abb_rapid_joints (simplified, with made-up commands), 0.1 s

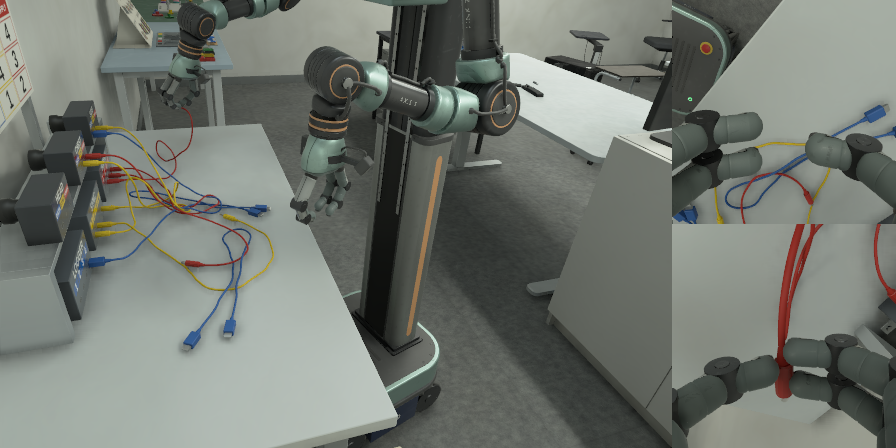R joints -27 49 118 27 -71 1, 366 -427 153, 28 -17 -94, 89 42 19, 4, tips 0 -12 130, 12 8 130, -12 10 132. L joints -13 13 124 13 -105 -149, 352 272 171, 8 -1 -100, 92 39 7, 24, tips 0 21 129, 12 -20 131, -12 -20 130. Torso joints 887. Base. Camera 715 838 580, -49 -69 -53, -83 56 5
T_ROB_R: MoveAbsJ [-26.9,49.2,118.3,27.1,-71.5,1.0], v10, fine, tool0;
T_ROB_R: g_MoveTo 3.6;
T_ROB_R: Set_thumb [0.0,-11.6,130.1];
T_ROB_R: Set_index [11.5,8.0,130.1];
T_ROB_R: Set_middle [-11.5,10.2,131.9];
T_ROB_L: MoveAbsJ [-13.5,13.0,124.2,13.4,-105.0,-149.1], v10, fine, tool0;
T_ROB_L: g_MoveTo 23.5;
T_ROB_L: Set_thumb [0.0,20.8,129.2];
T_ROB_L: Set_index [11.5,-19.8,130.5];
T_ROB_L: Set_middle [-11.5,-19.9,130.3];
Set_torso [886.7];
Set_base [0.0,0.0,0.0];

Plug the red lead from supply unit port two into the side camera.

T_ROB_R: MoveAbsJ [-21.7,45.0,116.1,29.2,-71.4,-15.2], v300, fine, tool0;
T_ROB_R: g_MoveTo 0.0;
T_ROB_R: Set_thumb [0.0,2.4,120.1];
T_ROB_R: Set_index [11.5,-2.9,123.8];
T_ROB_R: Set_middle [-11.5,-3.8,123.9];
T_ROB_L: MoveAbsJ [-13.5,13.0,124.1,13.4,-104.9,-149.1], v10, fine, tool0;
T_ROB_L: g_MoveTo 23.7;
T_ROB_L: Set_thumb [0.0,21.4,128.9];
T_ROB_L: Set_index [11.5,-19.8,130.6];
T_ROB_L: Set_middle [-11.5,-20.3,130.4];
Set_base [0.1,0.0,0.0];
